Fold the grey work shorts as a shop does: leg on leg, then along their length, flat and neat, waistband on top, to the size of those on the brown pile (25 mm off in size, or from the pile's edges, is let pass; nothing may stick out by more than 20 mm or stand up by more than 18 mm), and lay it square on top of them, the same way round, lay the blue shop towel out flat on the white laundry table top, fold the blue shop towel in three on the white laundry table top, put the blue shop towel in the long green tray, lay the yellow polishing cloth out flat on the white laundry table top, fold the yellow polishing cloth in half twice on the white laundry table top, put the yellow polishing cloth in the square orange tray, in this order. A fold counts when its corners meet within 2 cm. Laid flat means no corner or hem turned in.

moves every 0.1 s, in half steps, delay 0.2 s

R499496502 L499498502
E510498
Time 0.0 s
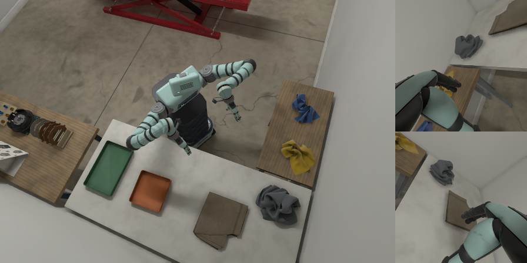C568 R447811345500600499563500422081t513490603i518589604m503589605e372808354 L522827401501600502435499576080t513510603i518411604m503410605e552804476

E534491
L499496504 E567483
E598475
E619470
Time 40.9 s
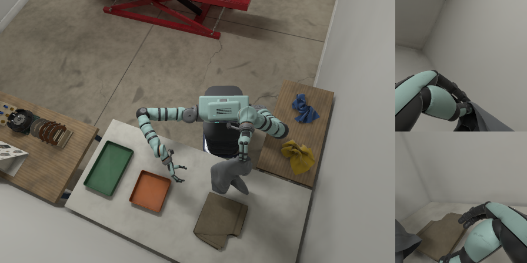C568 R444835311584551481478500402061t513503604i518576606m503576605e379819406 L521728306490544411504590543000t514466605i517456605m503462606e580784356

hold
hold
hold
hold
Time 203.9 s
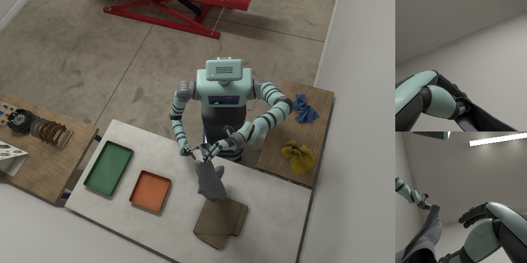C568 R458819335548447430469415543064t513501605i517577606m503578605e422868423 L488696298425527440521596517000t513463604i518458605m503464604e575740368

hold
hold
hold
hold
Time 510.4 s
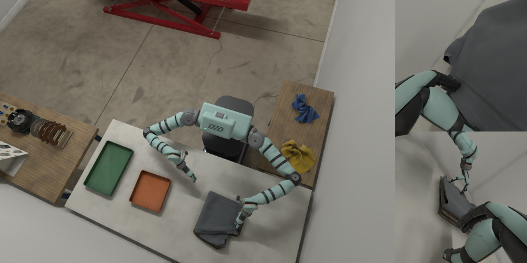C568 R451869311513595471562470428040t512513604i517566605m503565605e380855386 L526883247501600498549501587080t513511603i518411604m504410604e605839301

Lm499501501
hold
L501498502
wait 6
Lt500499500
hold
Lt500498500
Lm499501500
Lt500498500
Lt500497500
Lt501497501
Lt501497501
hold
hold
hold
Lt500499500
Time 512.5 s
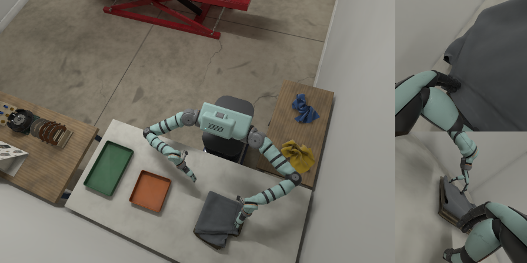C568 R451869311513595471562470428040t512513604i517566605m503565605e380855386 L526883247501600498549501587080t513507603i518411604m503410605e605839301

hold
hold
Lt501499500
hold
Lt501499500
hold
Lt501499501
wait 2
L501500502t501499500m499501501
L501502502
L501504502
L501506502
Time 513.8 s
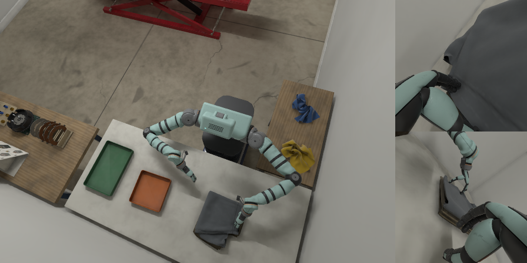C568 R451869311513595471562470428040t512513604i517566605m503565605e380855386 L526883247501600498549501587080t513507604i518411604m503410605e605839301

L504506500
L507506497
L510506498m499502500
L510506498
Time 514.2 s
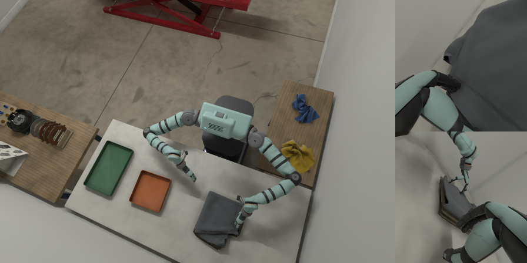C568 R451869311513595471562469428040t512513604i517566605m503565605e380855386 L526883247501600498550501587080t514507603i518411604m504410606e605839301

L512508498t499499500
R503496501 L512508498t497499500
L512506498
L509506496
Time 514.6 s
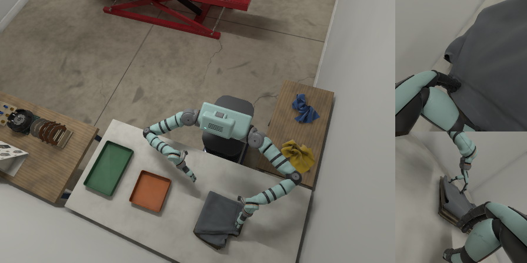C568 R451869311513595471562469428040t512513604i517566605m503565605e380855386 L527883246501600498550501587080t517507603i518411604m504409605e606839301

L507506497t495498501
Lt495498500i499502500m498503501
Li499503501
Li499504501
Lt496498500i500505501
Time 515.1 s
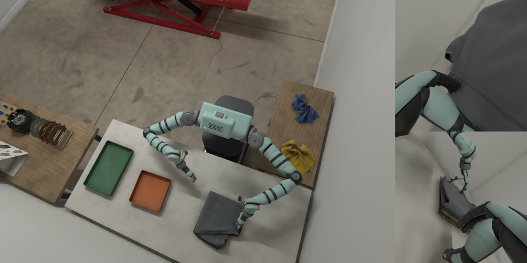C568 R451869311513595471562469428040t512513604i517566605m503565605e380855386 L528883246501600498550501587080t514507603i518412604m504410605e606839302

Li500506502
Li500506502m497503501
Li500506502
Lt499498500i500506501
Li500506501
Li500506501
Lt500499500
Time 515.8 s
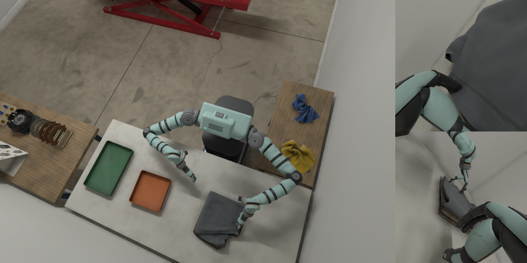C568 R451869311513595471562469428040t512513604i517566605m503565605e380855386 L528883246501600498550502587080t511506603i517416605m503411605e606839302

Li500506501
Lt501499500i500507501m498501500
hold
Li500507501
Lt501500501
Lt502500501i500507502
Li500508502m498500501
hold
Lm498499500
hold
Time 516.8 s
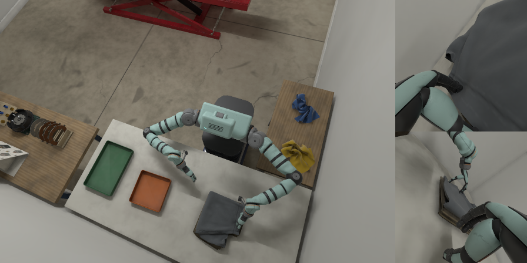C568 R451869311513595471562469428040t512513604i517566605m503565605e380855386 L528883246501600497550502587078t512506604i517418606m503412605e606839302

Li500507501
Li500506501m498498500
Lt502500500
hold
Li500506501m499498500
Li500505501
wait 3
Lt502501499m499498499
Li500505500
Li500504501
Lt502499501i500504501m499497500
L503498501t502499501i500505501
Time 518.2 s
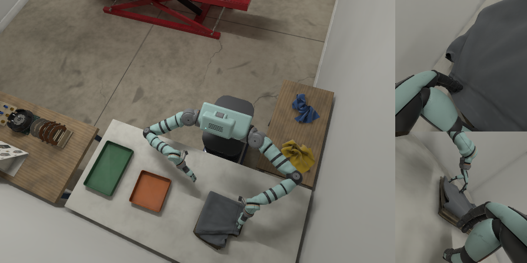C568 R451869311513595471562470428040t512513604i517566605m503565605e380855386 L528883246501600497550502587079t514506603i518418606m503411605e606839302

L503492501
L503484501m499499500
L503474501
L501470502t498503500i500499500
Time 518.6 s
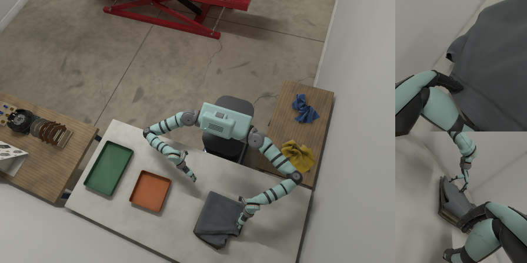C568 R451869311513595471562470428040t512513604i517566605m503565605e380855386 L528882246501600498550501587079t515506604i518420606m503409605e606838302

L500472504t498505499i500492498m501501500
L499478503i500490498m501502500
L497484503t499502500i500492498
L499490503
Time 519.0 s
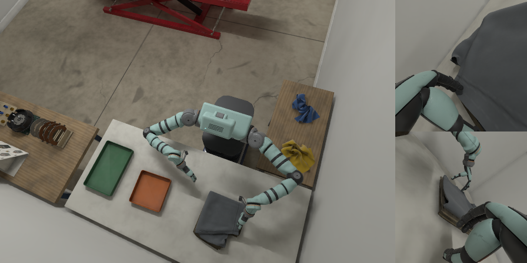C568 R452869311513595471562470428040t512513604i517566605m503565605e380855387 L529877246501600498549501587080t514509603i518417606m503409605e606836302

hold
hold
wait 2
Li500497499
L501498502
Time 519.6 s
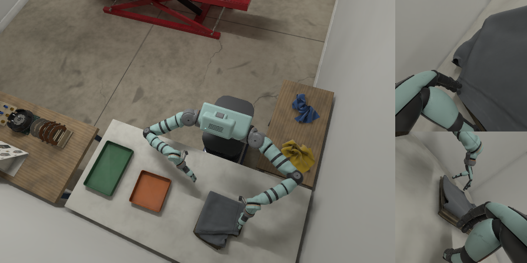C568 R452869311513595471562470428040t512513604i517566605m503565605e380855387 L528875246501600498549501587080t513510603i518414605m503410605e606836302

hold
L501498502
hold
L501498502
L500496500t500497501i500503501m500504500
L497490493t500496501i500505501m500506500
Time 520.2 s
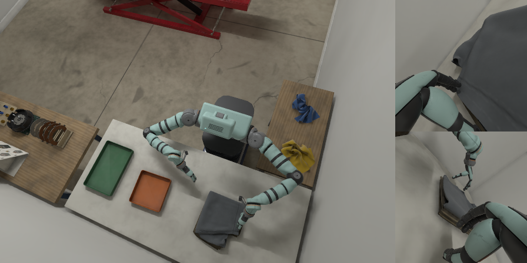C568 R452869311513595471562470428040t512513604i517566605m503565605e380855387 L528876246501600498549501587080t513510603i518411604m503410605e606836302

L494482485496502501500t500495501m500506500
L488476479495504504500t500494500i500505500m500506500e485498489
L484472474493504505500t500495500i500505500m500506500
L483472472493504505500t500496500i500505500m500506500
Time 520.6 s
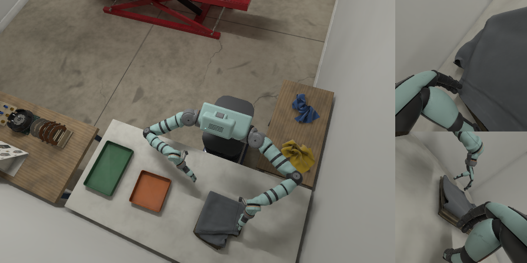C568 R452869311513595471562470428040t512513604i517566605m503565605e380855387 L528874244501600497550502587078t513506604i518416605m503416605e605836301

L484476474493504505500t500495500i500505500m500505500
L480482476493504503500t500495500i500504500m500505500
L479488474493504503500t500495500i500505500m500505500
L479492474493504505500t500495500i500505500m500505500
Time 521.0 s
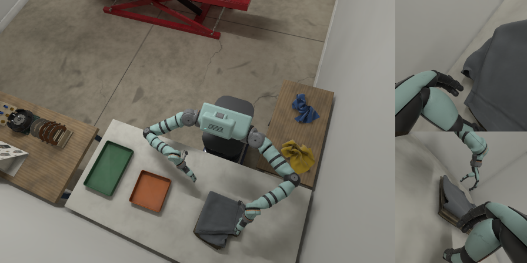C568 R451869311513595471562470428040t512513604i517566605m503565605e380855386 L524869237497600493552507585065t513500605i518422605m503423605e601836298

L479496474493504505500t500495500i500505500m500505500
L477496475493502503500t500495500i500505500m500505500
L476496477493500505500t500496500i500505500m500505500
L472498479493498505500t500496500i500505500m500505500
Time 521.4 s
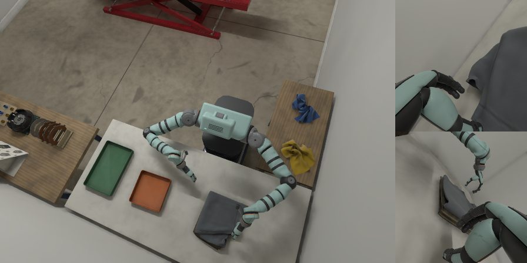C568 R452869311513595471562470428040t512513604i517566605m503565605e380855386 L519868231494599489555512583053t513494605i518428605m503429605e596838295

L470500479493500503500t500496500i500505500m500505500
L468502478493500503500t500496500i500505500m500505500
L466504479493500505500t500496500i500505500m500505500
L464506480493500505500t500496500i500505500m500505500
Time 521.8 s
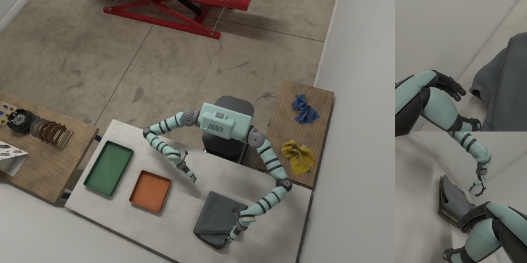C568 R452869311513595471562470428040t512513604i517566605m503565605e380855386 L513868225492598485555517582042t513489605i518434605m503435605e590841292

L466506483493500505500t500496500i500505500m500505500
L473506491t500496500i500505500m500505500
L481506496496500501500t500495500i500505500m500505500
Lt500495500i500506500m500505500
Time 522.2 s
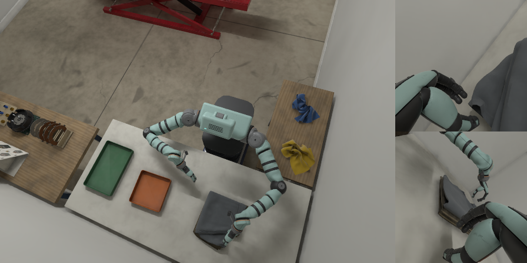C568 R451869311513595471562470428040t512513604i517566605m503565605e380855386 L504870220488597481554523581031t513485605i518441605m503441605e583844290

L499498503t500495500i500506500m500505500
Lt499495500i500506500m500505500
Lt499495500i500506500m500505500
Lt500495500i500504500m500504500
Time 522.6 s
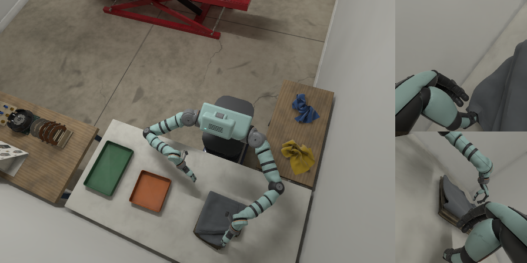C568 R451869311513595471562470428040t512513604i517566605m503565605e380855386 L502871219488597479554524581019t513479605i518447606m503447605e581845289

Lt500495500
Lt500495500
L500498500t500498500i500501500
L497504497t501493498i500505498m500503499
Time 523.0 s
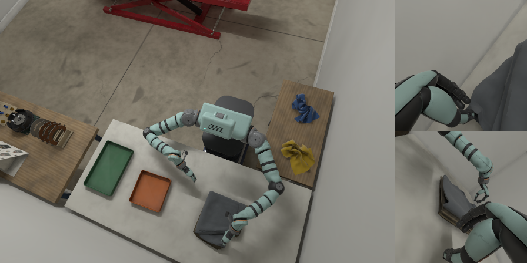C568 R451869311513595471562470428040t512513604i517566605m503565605e380855387 L502871219488597479554524581008t513473605i518453606m503452605e581845289

L494508496t500497500i500500499m500500501
L492514495i500498500m500499500
L492516495i500497501
L494518496
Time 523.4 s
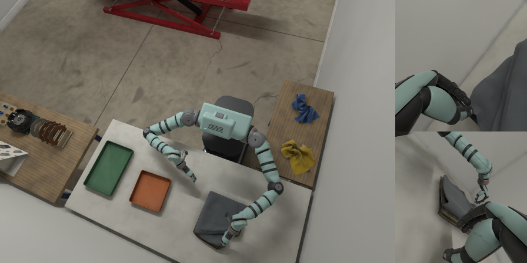C568 R451869311513595471562470428040t512513604i517566605m503565605e380855386 L501873218488597479554524581000t513468604i518456604m503454605e579846289

L499518496
L499516496
L499516496
L499518498
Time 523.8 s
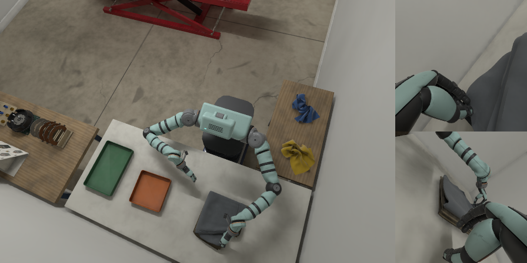C568 R451869311513595471562470428040t512513604i517566605m503565605e380855386 L500877217488597479554524581003t513468605i518453605m503453605e577848289

L500518500
L500514500
L500508500
Lt500501500
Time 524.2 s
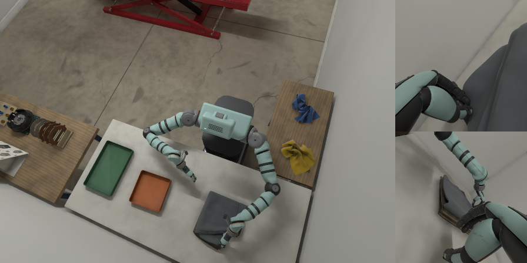C568 R451869311513595471562470428040t512513604i517566605m503565605e380855386 L499882216488597479554524581003t513468605i518453605m503453605e576850289

hold
Lm500500501
hold
hold
Lt499501500
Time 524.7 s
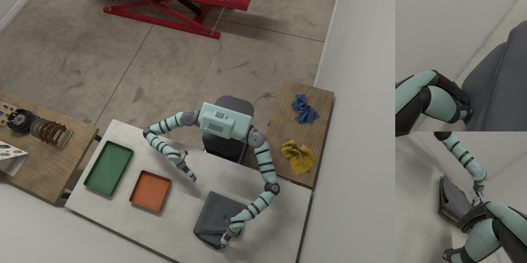C568 R451869311513595471562470428040t512513604i517566605m503565605e380855386 L499882216488597479554524581003t513468604i518453605m503453606e576851289

hold
L501494502
L500484504
L499472503
L501460502
L506456504
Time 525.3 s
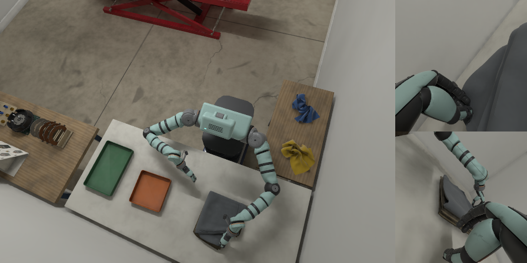C568 R451869311513595472562470428040t512513604i517566605m503565605e380855386 L499881216488597479554524581003t512469604i518453605m503453606e576850289

L509460507
L518464512
L527464520
L531472520e531482507
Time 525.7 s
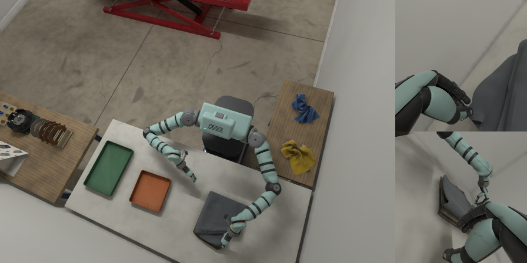C568 R451869311513595471562470428040t512513604i517566605m503565605e380855386 L500873216488597479554524581003t512469604i518453605m503453606e577847288

L526480518
L515488511
L506494504500500500500
hold
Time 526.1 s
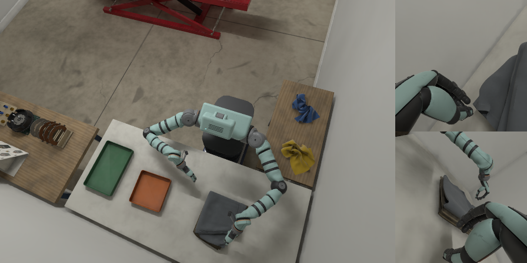C568 R452869311513595471562470428040t512513604i517566605m503565605e380855386 L506868220488597479554525581003t512469604i518453605m503453606e584843290

hold
R499496503500502500500m500501500 L500494504i500499500
R493482505502508499500t500495500i500505500m500505500 L504482509t500506500i500494500m500494499
R486468508501514497500 L510468513500498500500t500511500i500488500m500488499
R478456511502520495500 L516458519500496500500t501516500i500484500m500484500
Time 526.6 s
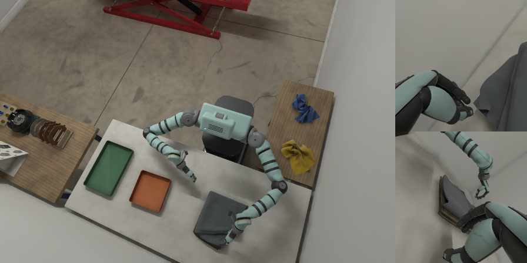C568 R451869311513595471562470427040t512513604i517566605m503565605e380855387 L506867220488597479554525581003t512469604i518453605m503453606e585842290

R473448513504526494500 L520450529500496500500t501518500i500482500m500482500
R471448513504528494500 L520448535
R471452513504528494500 L520452540500498500500t500508500m500493500
R471458513503528497500 L517460545500498500500
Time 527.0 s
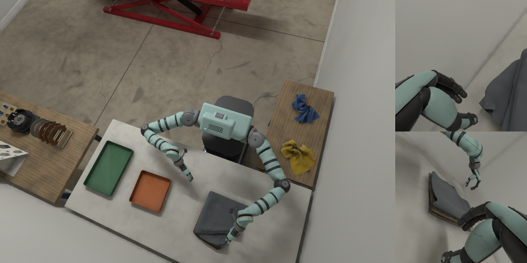C568 R447861313512595472549470418049t512509604i518570605m503570605e378847390 L509859224488597478552525582035t513484605i518436605m503436605e589838292

R470462512499530498500 L517466549498498501500
R470464512497530499500 L515466556497500503500
R468464512496528501500 L513464561
R468466510498530501500 L512468568498500501500
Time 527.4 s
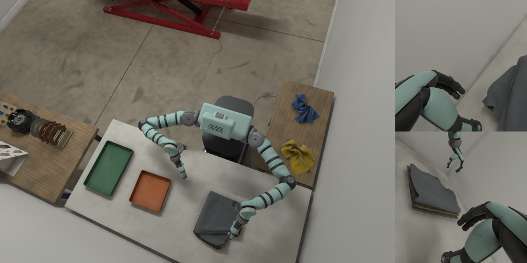C568 R440852316509595471528469409049t512508604i518570605m503570605e377837396 L513850233488596477550526582050t513492605i518430605m503430605e596833295

R468470506498530501500 L512474575496500501500
R469472503498528501500 L510478582497500503500
R470472505498528501500 L508480587499500503500
R468476506496530501500 L510482591499502503500
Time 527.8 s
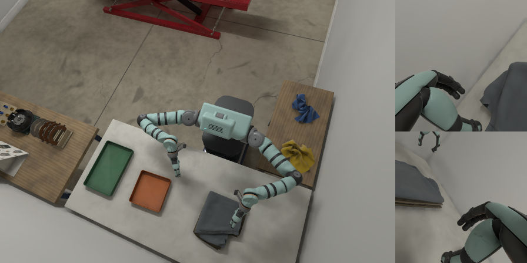C568 R433845318502595468507468406049t512508604i518570605m503570605e377830401 L516844248486595473550530581050t513492605i518430605m503429605e604828301

R467482504496530501500 L510482593499502503500
R474488506498522501500 L507488579
R483492507498514501500 L504494554500500500500
R491494504498508501500 L500498528
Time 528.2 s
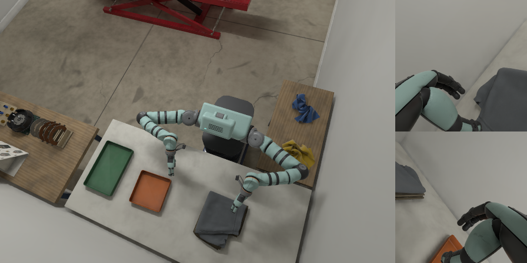C568 R426840319494594466486466407049t512508604i518570605m503570605e378826402 L519841267484594471549533581050t513492605i518430605m503429605e611823309

hold
hold
hold
L501496504
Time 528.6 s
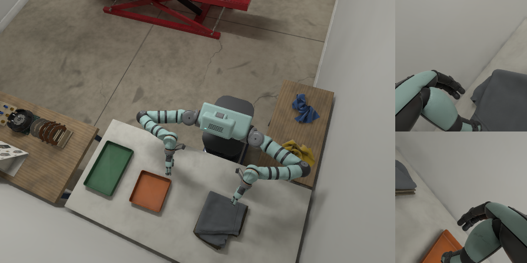C568 R423839320492594466479465409049t512508604i518570605m503570605e378825403 L519840274484594471549533581050t513492605i518430605m503429605e613821311

hold
L501496504
L501496504
hold
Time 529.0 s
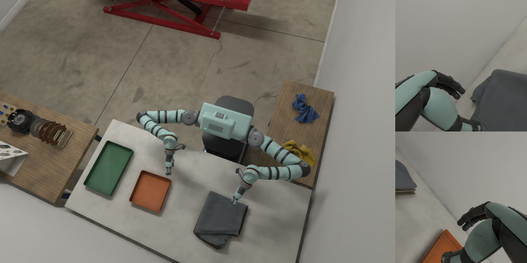C568 R423839320492594466480465409049t512508604i518570605m503570605e378825403 L519840274484594471549533581050t513492605i518430605m503429605e613821311

hold
E501500
E514500
E538501
E569502
E599504
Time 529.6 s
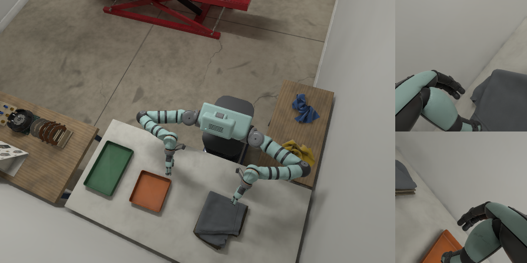C568 R423839320492594466480465409049t512508604i518570605m503570605e378825403 L519840275484594471549533581050t513492605i518430605m503429605e613821311

E625505
E643505
R502498502 E652505
E653505
